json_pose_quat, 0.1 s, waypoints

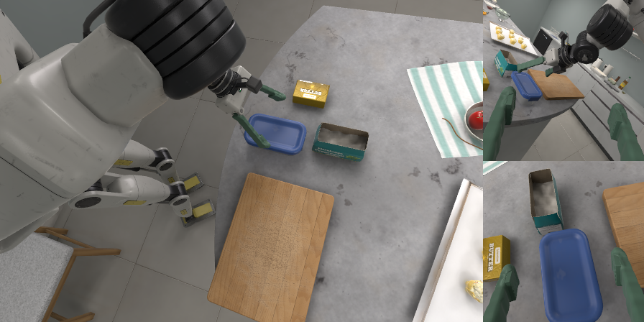R 513 -256 140, 42 -43 -80, -72 -69 -1, 124. L 433 107 278, 0 -99 -12, -92 -4 38, 124. Camera 382 -550 786, 2 34 -94, 88 -45 -15
{"right": {"position": [0.513, -0.256, 0.140], "rotation": [0.123, 0.872, -0.372, 0.294], "gripper": 0.124}, "left": {"position": [0.433, 0.107, 0.278], "rotation": [0.550, 0.622, -0.419, 0.367], "gripper": 0.124}}

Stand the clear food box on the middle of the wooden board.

{"right": {"position": [0.514, -0.260, 0.122], "rotation": [0.124, 0.874, -0.370, 0.290]}}
